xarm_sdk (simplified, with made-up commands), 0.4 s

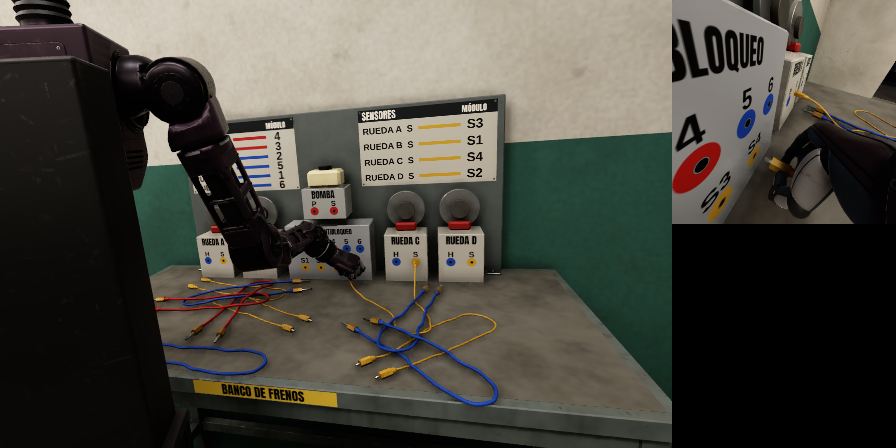R 449 -468 28, 45 -18 -87, -36 -93 1, 3, tips 15 27 90, 15 48 92, 5 38 53, -9 36 47, -18 35 43. Base. Camera -575 -319 423, 97 -11 -22, -13 -99 -7
arm.set_servo_cartesian([448.7, -467.9, 28.4, 179.5, -29.1, -20.8])
arm.set_gripper_position(32)
arm.move_thumb(14.9, 27.3, 89.8)
arm.move_index(15.3, 48.3, 91.6)
arm.move_middle(5.1, 37.6, 52.9)
arm.move_ring(-8.7, 36.0, 47.1)
arm.move_little(-18.2, 34.5, 42.6)
base.move(0.0, 0.0, 0.0)

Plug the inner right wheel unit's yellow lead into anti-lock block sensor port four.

arm.set_servo_cartesian([452.8, -469.3, 27.4, 180.1, -28.5, -22.3])
arm.set_gripper_position(0)
arm.move_thumb(15.3, 31.3, 87.9)
arm.move_index(15.4, 45.0, 90.1)
arm.move_middle(5.1, 37.7, 52.9)
arm.move_ring(-8.8, 36.1, 46.8)
arm.move_little(-17.8, 34.2, 43.0)
base.move(0.1, 0.0, 0.0)
